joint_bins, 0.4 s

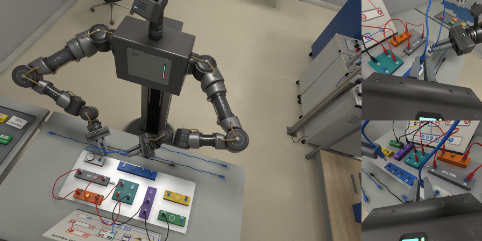R joints 70 45 -116 126 14 -42 -111, 493 -101 932, 62 59 -51, 69 -72 0, 12. L joints 76 40 -103 125 -12 -30 -98, 484 29 991, 42 -75 -52, -87 -49 0, 12. Torso joints 780. Base. Camera 885 224 1986, -56 0 -83, -24 96 16

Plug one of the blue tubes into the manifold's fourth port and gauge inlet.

123 135 128 118 133 135 128 0 90 110 126 105 169 97 98 0 128 128 128 128
